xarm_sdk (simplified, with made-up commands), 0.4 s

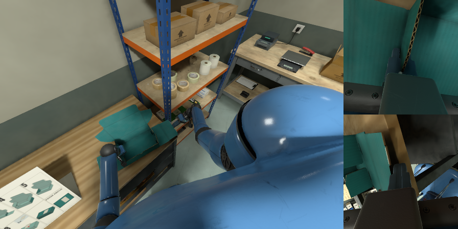R 523 -306 23, 15 74 -66, 2 -67 -74, 0. L 516 106 19, 26 -8 -96, 3 -100 9, 7. Base. Camera 94 -38 872, 51 -30 -81, -51 -86 0
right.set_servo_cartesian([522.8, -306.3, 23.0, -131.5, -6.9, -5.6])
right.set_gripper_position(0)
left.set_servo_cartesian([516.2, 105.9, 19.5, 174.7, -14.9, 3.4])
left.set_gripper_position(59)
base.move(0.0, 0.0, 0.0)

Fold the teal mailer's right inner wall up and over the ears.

right.set_servo_cartesian([524.6, -287.3, 52.4, -130.0, -8.3, -7.9])
left.set_servo_cartesian([515.3, 105.5, 19.6, 179.3, -15.0, 2.2])
left.set_gripper_position(6)
base.move(0.0, -0.1, 0.0)
